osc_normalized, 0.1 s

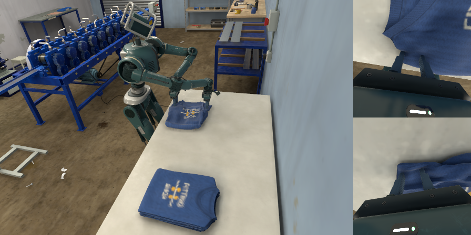R 515 54 818, -1 -1 -100, -1 -100 1, 39. L 252 51 818, 0 -2 -100, -1 -100 2, 38. Base. Camera 749 -1478 1817, -25 77 -58, 96 26 -7

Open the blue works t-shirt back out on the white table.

[0.000, 0.000, 0.000, 0.000, 0.000, 0.000, 0.29, 0.000, 0.000, 0.000, 0.000, 0.000, 0.000, 0.30, 0.000, 0.000, 0.000]
